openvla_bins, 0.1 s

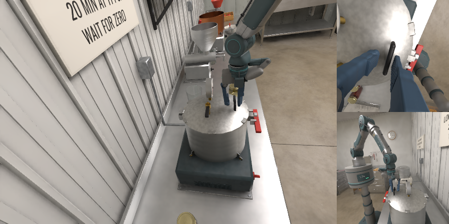R 289 -41 746, 21 77 61, 95 -1 -31, 31. Camera 846, -20 -77 -61

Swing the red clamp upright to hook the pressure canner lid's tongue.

127 124 121 128 127 128 95
